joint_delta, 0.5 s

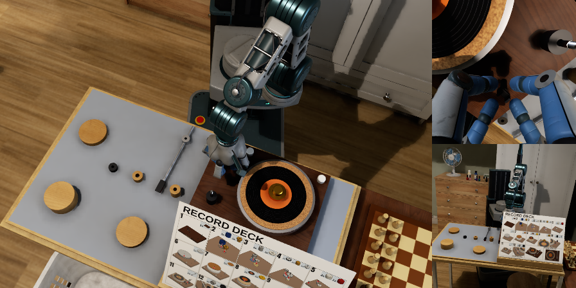R joints -44 78 2 132 0 46 75, 411 -39 866, 0 0 -100, -32 -95 0, 31, tips 0 -25 157, 25 0 157, 0 25 157, -25 0 157. Torso joints 527. Base. Camera 950 -46 2053, -45 -2 -89, -7 100 1

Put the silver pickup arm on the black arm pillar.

R532524433491506578357501t500500500m500500500r500500500 B500500500
